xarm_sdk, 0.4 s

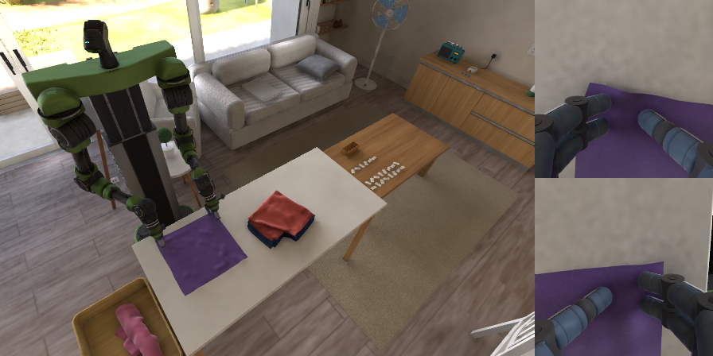R 351 -127 799, -3 0 -100, -100 5 3, 22, tips 0 -19 146, 12 20 146, -12 20 146. L 373 176 798, -2 0 -100, 100 2 -2, 23, tips 0 21 146, 12 -19 147, -12 -19 147. Base. Camera 1217 -205 2140, -49 45 -75, 62 78 5
right.set_servo_cartesian([350.7, -126.9, 799.2, 178.2, -0.3, -92.8])
right.set_gripper_position(150)
right.move_thumb(0.0, -18.9, 145.7)
right.move_index(11.5, 20.5, 146.3)
right.move_middle(-11.5, 20.5, 146.3)
left.set_servo_cartesian([372.8, 176.2, 797.9, -179.0, -0.1, 91.1])
left.set_gripper_position(157)
left.move_thumb(0.0, 21.1, 145.6)
left.move_index(11.5, -19.4, 146.6)
left.move_middle(-11.5, -19.3, 146.8)
base.move(0.0, 0.0, 0.0)

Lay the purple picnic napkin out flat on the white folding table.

right.set_servo_cartesian([350.8, -126.9, 799.2, 178.1, -0.3, -92.8])
right.set_gripper_position(55)
right.move_thumb(0.0, -9.5, 145.7)
right.move_index(11.5, 14.4, 146.3)
right.move_middle(-11.5, 14.3, 146.3)
left.set_servo_cartesian([372.1, 176.2, 796.4, -178.7, -0.1, 91.1])
left.set_gripper_position(65)
left.move_thumb(0.0, 13.8, 145.5)
left.move_index(11.5, -11.8, 146.6)
left.move_middle(-11.5, -11.1, 146.8)
base.move(0.1, -0.2, 0.0)
